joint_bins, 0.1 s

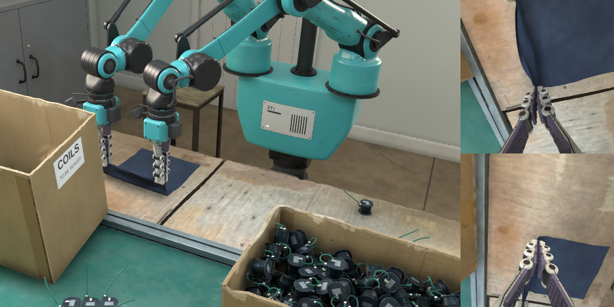R joints 13 55 129 0 90 79, 662 -319 821, 0 0 -100, -100 3 0, 2. L joints -27 65 118 0 90 -64, 668 -146 821, 0 0 -100, -100 3 0, 1. Torso joints 137. Camera 1668 433 1480, -83 -33 -45, -40 91 6

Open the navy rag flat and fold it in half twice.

130 117 134 128 128 126 0 125 116 135 128 128 131 0 128
